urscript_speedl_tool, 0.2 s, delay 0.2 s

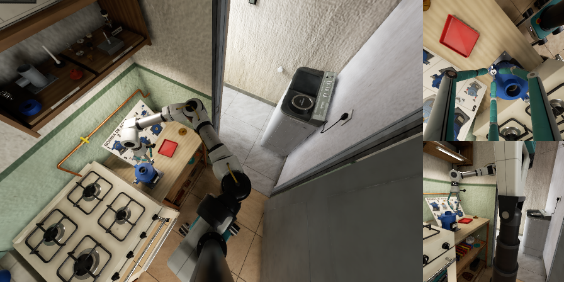R -409 998 375, -1 100 0, -29 -1 -96, 32, tips 0 -22 199, 19 11 200, -19 11 199. Base. Camera 1987, 0 89 46, 100 0 0

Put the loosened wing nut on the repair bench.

speedl(in_tool([0.000, 0.001, 0.051, 0.00, 0.00, 0.05]), a=5)
rq_move(207)
set_thumb([0.000, 0.000, 0.000])
set_index([0.000, 0.000, 0.000])
set_middle([0.000, 0.000, 0.000])
set_base([0.000, 0.000, 0.00])
